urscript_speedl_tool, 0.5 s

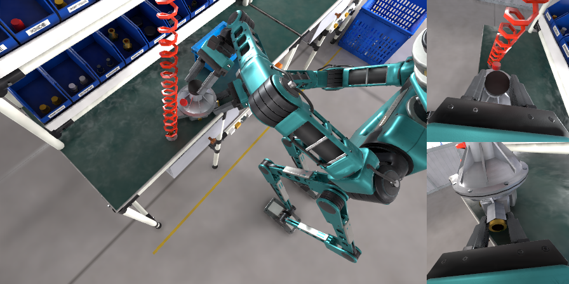R 34 742 473, -88 39 -26, -28 0 96, 39. L -31 595 454, -60 62 -51, -65 0 76, 49. Camera 944, 3 91 40, 100 -4 0

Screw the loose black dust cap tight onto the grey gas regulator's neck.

speedl(in_tool([0.000, 0.000, 0.000, 0.00, 0.00, 0.00]), a=5) # right
rq_move(255) # right
speedl(in_tool([-0.019, 0.001, 0.015, 0.00, 0.00, 0.00]), a=5) # left
rq_move(150) # left
